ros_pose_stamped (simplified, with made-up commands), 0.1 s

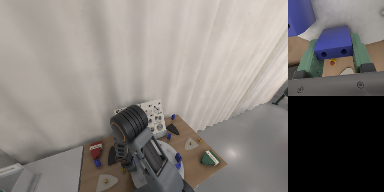R 329 87 892, 0 -25 -97, -100 0 0, 44. Base. Camera 22 132 1643, 78 -33 -54, -39 -92 0
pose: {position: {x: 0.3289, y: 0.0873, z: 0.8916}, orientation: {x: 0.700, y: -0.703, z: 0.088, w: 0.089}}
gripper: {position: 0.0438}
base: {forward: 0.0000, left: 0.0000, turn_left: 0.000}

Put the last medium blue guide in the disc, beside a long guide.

pose: {position: {x: 0.3296, y: 0.0871, z: 0.8915}, orientation: {x: 0.700, y: -0.703, z: 0.088, w: 0.089}}
gripper: {position: 0.0558}
